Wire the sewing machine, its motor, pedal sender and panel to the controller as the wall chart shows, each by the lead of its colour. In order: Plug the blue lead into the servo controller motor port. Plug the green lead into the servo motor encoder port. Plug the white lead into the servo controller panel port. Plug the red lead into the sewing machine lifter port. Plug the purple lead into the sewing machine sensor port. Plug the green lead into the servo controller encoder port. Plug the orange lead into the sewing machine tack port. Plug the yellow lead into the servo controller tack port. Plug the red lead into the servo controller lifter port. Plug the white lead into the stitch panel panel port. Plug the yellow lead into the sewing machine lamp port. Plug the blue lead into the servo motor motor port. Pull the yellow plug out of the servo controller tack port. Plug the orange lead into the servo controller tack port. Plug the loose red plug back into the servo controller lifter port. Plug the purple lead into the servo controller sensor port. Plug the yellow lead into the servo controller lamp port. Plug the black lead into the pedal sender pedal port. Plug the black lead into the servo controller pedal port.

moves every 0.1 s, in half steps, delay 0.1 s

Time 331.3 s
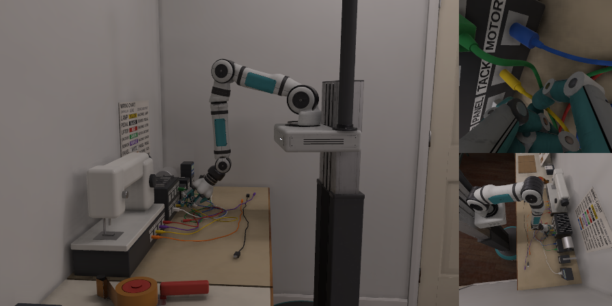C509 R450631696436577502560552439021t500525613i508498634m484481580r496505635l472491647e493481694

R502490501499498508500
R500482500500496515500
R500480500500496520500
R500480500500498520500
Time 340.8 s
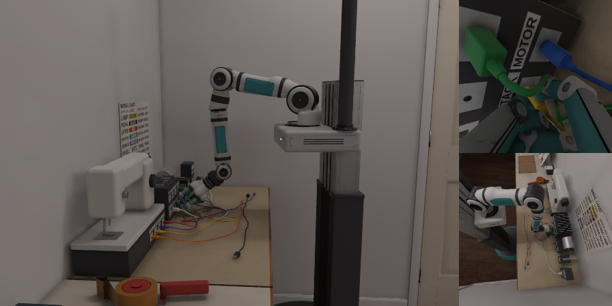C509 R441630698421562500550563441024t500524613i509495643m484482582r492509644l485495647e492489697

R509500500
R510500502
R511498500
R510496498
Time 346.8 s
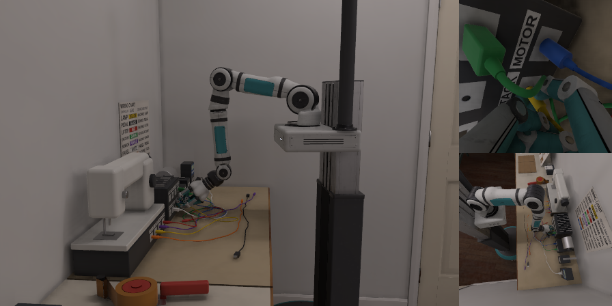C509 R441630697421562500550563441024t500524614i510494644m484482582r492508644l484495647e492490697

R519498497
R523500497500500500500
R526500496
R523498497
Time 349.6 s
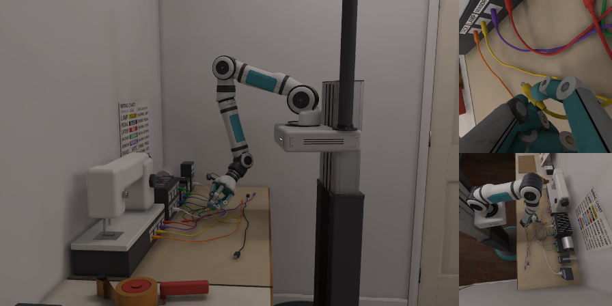C509 R480621651450567445580560501024t500524614i508494643m484482582r492508644l484495647e492480690

R524548443503476499500
R519550452500486500500
R515546467
R511542481
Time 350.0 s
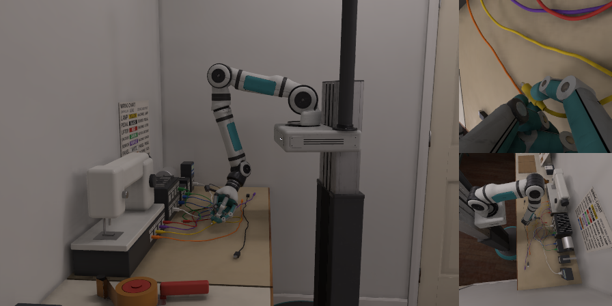C509 R484632639460568439579559515024t500524614i508494643m484482582r492508644l484495647e487491680

R506532492
R503522497
R504510502
hold
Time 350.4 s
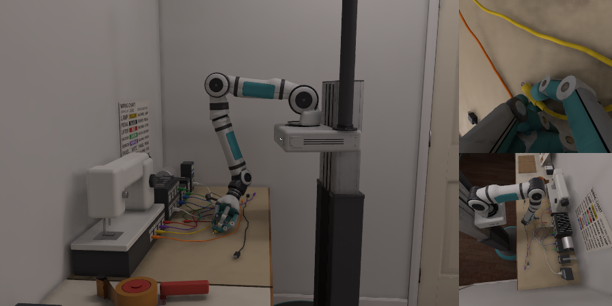C509 R485638637460568439579559514024t500524614i508494643m484482582r492508644l484495647e486497679

hold
hold
Ri508497500r495507500l492497500
hold
Rl492497500
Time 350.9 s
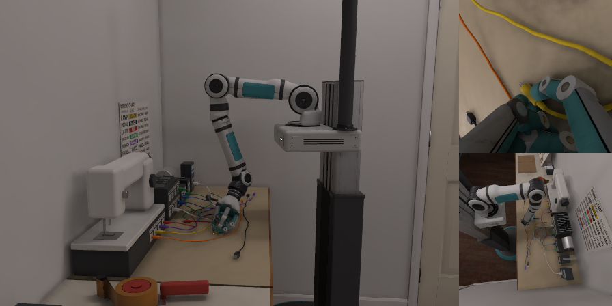C509 R485638637460568439579559514025t500524614i511493642m484482582r491510643l482494647e486497679

Ri508498500r495507500l493498500
Ri508498499r496507499
Ri508498499r496507499
Ri508497498r497508498
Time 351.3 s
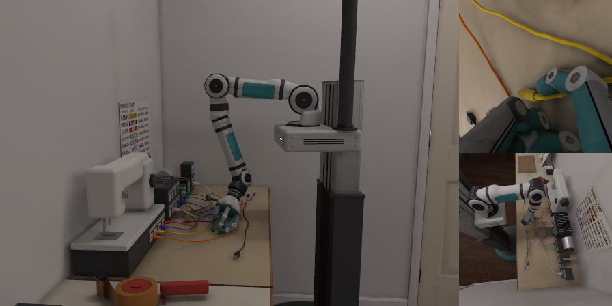C509 R485638637460568439579559514030t500524614i520490642m484482582r485516641l474491647e486497679

Ri508497498r497508498
Ri508498498r497508498
Ri509497499r497508498
Ri510497501r496509499
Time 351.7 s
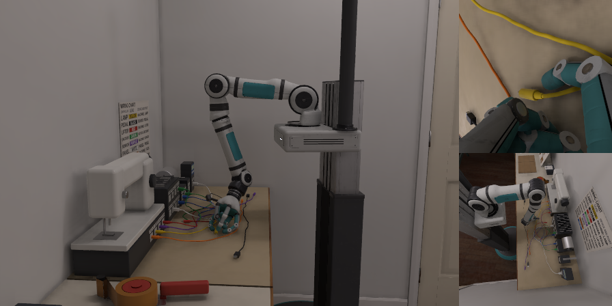C509 R485638637460568439579559514034t500524614i527487640m484482582r482521638l473491647e486497679

R502500501i513496502r494511502
R502498501i503500501m501500503r499502501
R502488501500504500500i503501501r498501501
R503474503500508500500m501500503r498501501
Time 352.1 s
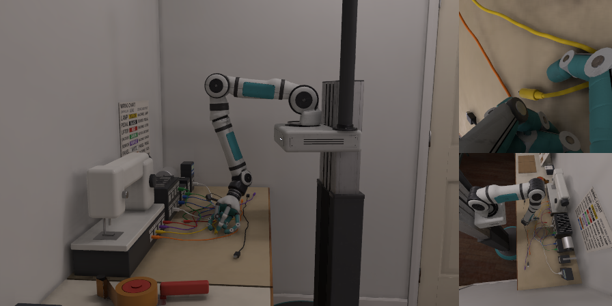C509 R485638637460568439579559514040t500524614i536483640m484482581r478528637l473491647e486497679

R503466508500516500500i500502500m501500502r500500501
R505464513500526500500r501500500
R507468519500532500500i500502500r502500500
R507470523500536500500r502500500
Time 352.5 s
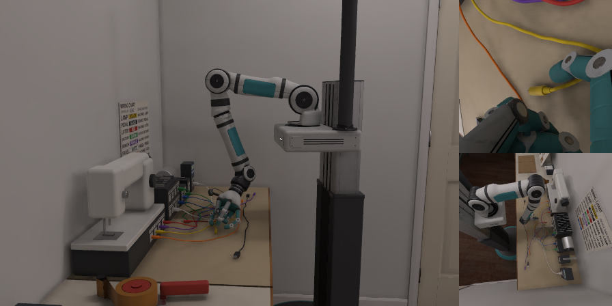C509 R486631639452569445581559503040t500525612i536486640m484482580r478528638l473491647e487490677

R507474529500538500500i500502500m501500502
R508478530503540499500
R510482531503540499500
R508484530500538500500i499500500m501500502r501499500
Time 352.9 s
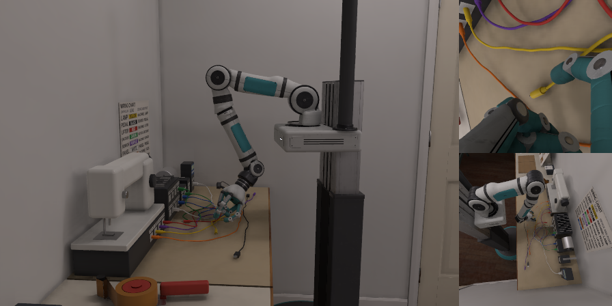C509 R486627645441569459580558483039t500525612i537488640m485482579r479528638l473491647e487488673

R508486532500538500500
R508488532500538500500
R508488530503538499500
R510490531503540499500i499501500r501499500
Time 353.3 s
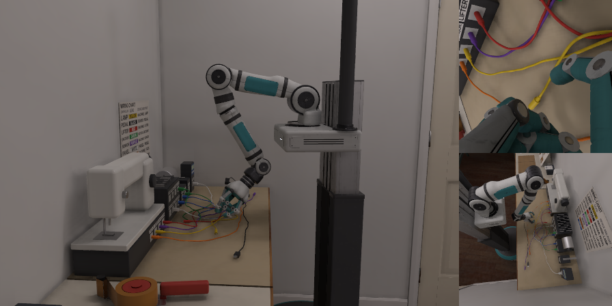C509 R488623653431570479571558459038t500525612i536488640m485483579r480527638l473491647e487488662

R509490533500540500500
R509492533500540500500
R508494530501538498500
R507494527501538498500i499500500r500499500
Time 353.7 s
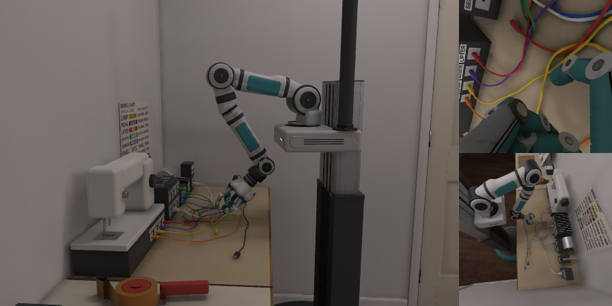C509 R489622659429570497559557443038t500525612i535489640m485483578r481526638l473491647e488487653

R507494529501540498500m500500502
R508494530501540498500
R508494530500538500500r501499500
R507494529500538500500i499500500
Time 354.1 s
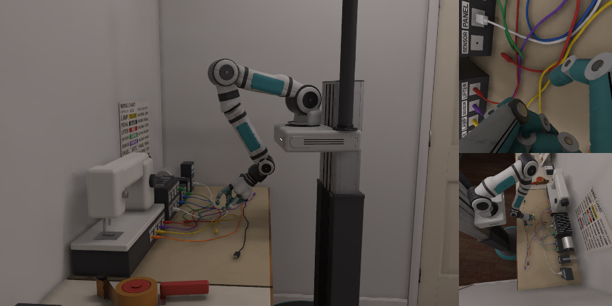C509 R491621666433571519539557427037t500526611i534489640m485483578r481526638l473491647e493484640

R506494531501540498500
R508494530501540498500
R508494530499538497500r501499500
R508496530499538497500
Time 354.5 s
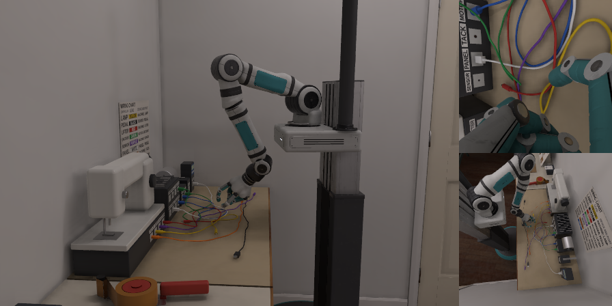C509 R493620673441572537517556419037t500526611i533489640m485483578r482525638l473491647e496479636

R508496532500538500500i499500500
R510496531500538500500
R510494531499540497500r501499500
R509494533499540497500i499501500m500500502
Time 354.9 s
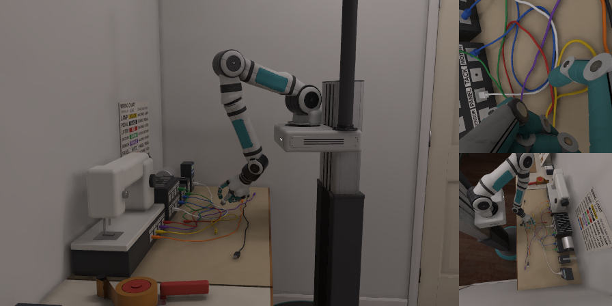C509 R495619680454572552495556417036t500526611i533489640m485483578r483524638l473491647e497475638

R509496533500538500500m500500502
R509498535500538500500
R507498534498538499500i499500500
R509496535498538499500
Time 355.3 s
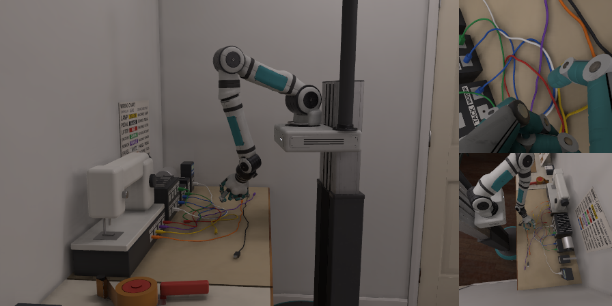C509 R497619687471573562472555421035t500526611i532490640m485483578r483523638l473491647e496472643

R510498535498538499500
R510498537500538500500i499500500r500500501
R511498540500538500500
R512498542498538499500
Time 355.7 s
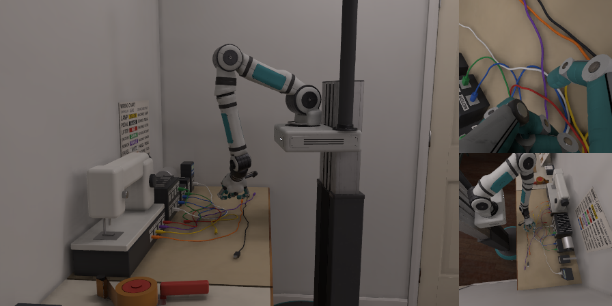C509 R499618695489574567451554432035t500526611i531490640m485483577r483523639l473491647e495471652

R515500555498534499500m500500502r499501501
R517502569500528500500m500500502
R521502586500516500500i499501500
R524500598
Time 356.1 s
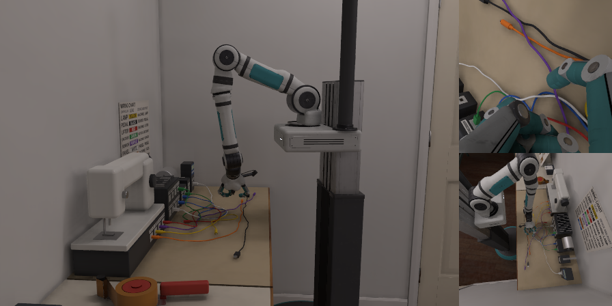C509 R502619707505574567437554444036t500526610i531490640m485483578r483524640l473491647e494470668

R529504607
R530510610i499500500
R527518602
R523522591
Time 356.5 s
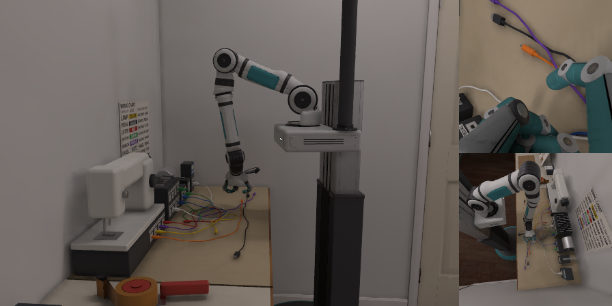C509 R508620730506575566436554445036t500526611i530490640m485483577r482524640l473491647e497473694

R517530569
R514536548m500500502
R508534526m500500502
R504526511
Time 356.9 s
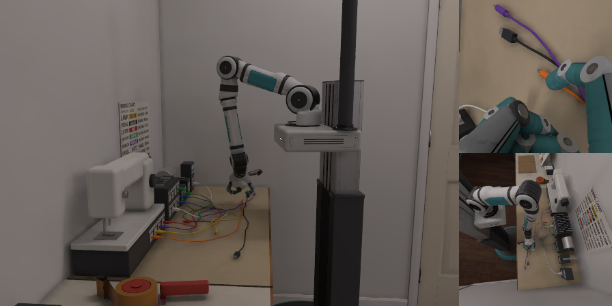C509 R511626742506575566437554445036t500526610i529490640m484483577r482524640l473491647e499478705

R502514501
R503504499
hold
hold
